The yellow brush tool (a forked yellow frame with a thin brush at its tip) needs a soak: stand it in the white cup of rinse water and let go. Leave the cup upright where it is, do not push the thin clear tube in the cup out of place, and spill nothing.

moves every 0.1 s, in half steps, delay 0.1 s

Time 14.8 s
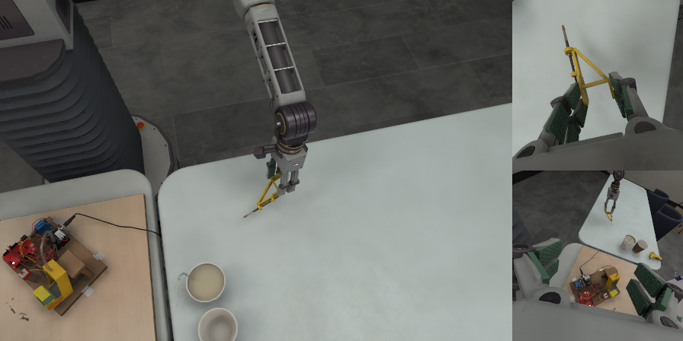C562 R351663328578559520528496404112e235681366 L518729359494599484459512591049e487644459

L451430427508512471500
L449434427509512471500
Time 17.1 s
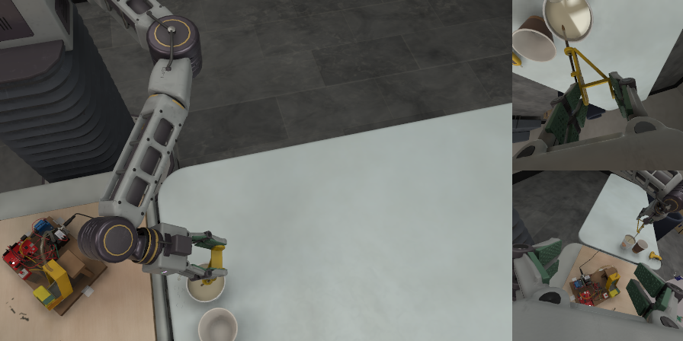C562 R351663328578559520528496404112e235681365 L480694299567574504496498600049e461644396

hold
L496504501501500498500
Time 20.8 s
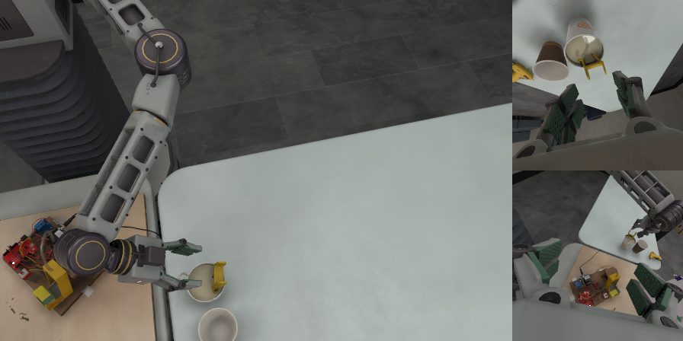C562 R351663328578559520528496404112e235681365 L465702296568574505495499600060e455648391

L482462506
L491482504
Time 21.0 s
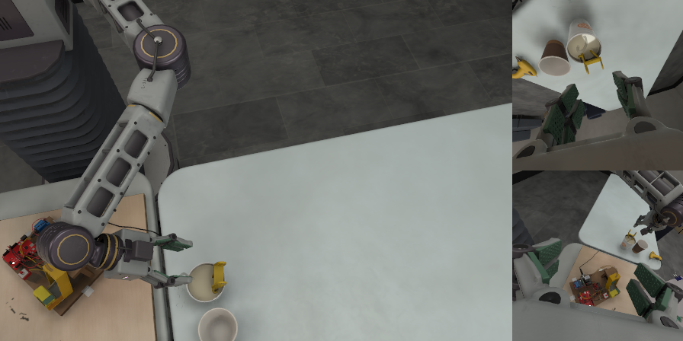C562 R351663328578559520528495404112e235681365 L461695297568574504495499600060e455645390

hold
hold
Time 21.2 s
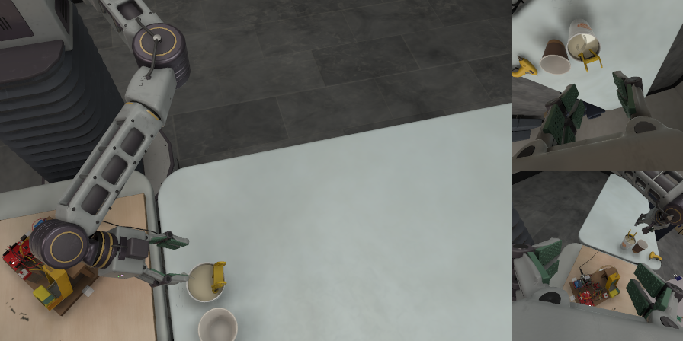C562 R351663328578559520528495404112e235681365 L460693297568574505495498600060e455644390

hold
hold
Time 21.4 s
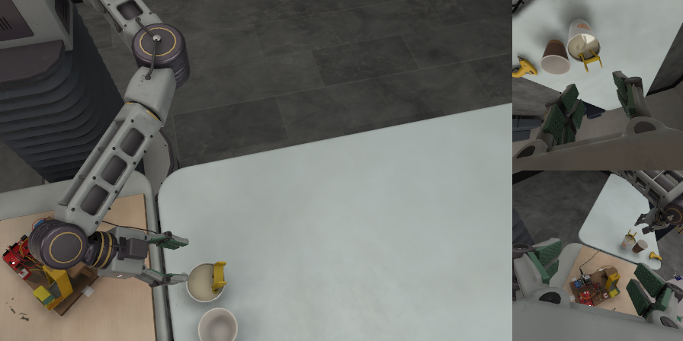C562 R351663328578559520528496404112e235681365 L460693297568574505495498600060e455644390

hold
hold
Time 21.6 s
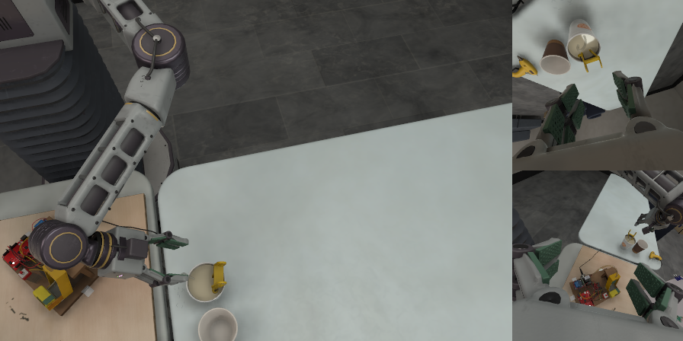C562 R351663328578559520528496404112e235681365 L460693297568574505495498600060e455644390

hold
hold
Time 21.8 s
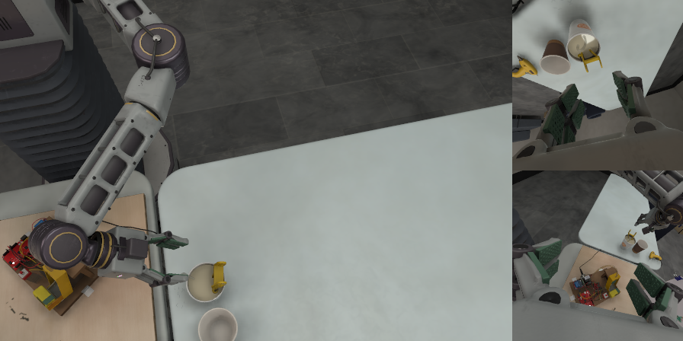C562 R351663328578559520528495404112e235681365 L460693297568574505495498600060e455644390

hold
hold
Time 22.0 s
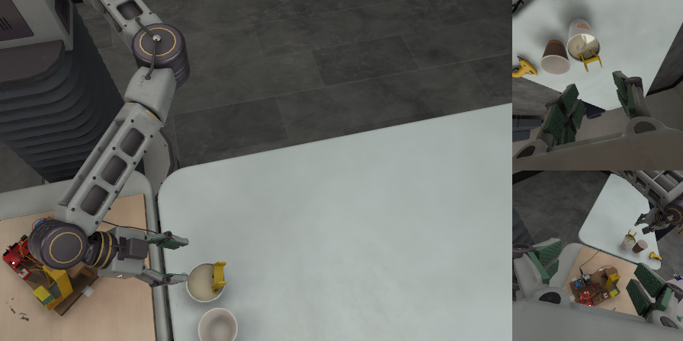C562 R351663328578559520528495404112e235681365 L460693297568574505495498600060e455644390

done
